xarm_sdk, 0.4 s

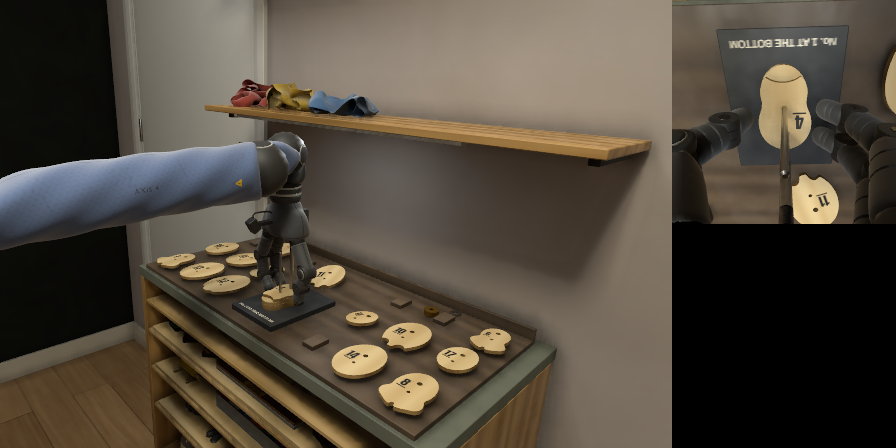R 907 -439 55, 2 -1 -100, 34 94 0, 61, tips 0 -42 177, 15 41 178, -15 41 178. Base. Camera 198 -949 441, 83 47 -28, 50 -86 4
arm.set_servo_cartesian([907.4, -438.8, 54.6, 179.9, 1.2, 160.1])
arm.set_gripper_position(340)
arm.move_thumb(0.0, -42.4, 176.6)
arm.move_index(15.2, 40.9, 177.8)
arm.move_middle(-15.2, 41.0, 178.2)
base.move(0.0, 0.0, 0.0)

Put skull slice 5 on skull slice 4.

arm.set_servo_cartesian([907.7, -438.1, 91.8, 179.9, 1.2, 160.1])
arm.set_gripper_position(343)
arm.move_thumb(0.0, -42.8, 176.7)
arm.move_index(15.2, 41.4, 177.8)
arm.move_middle(-15.2, 41.9, 178.2)
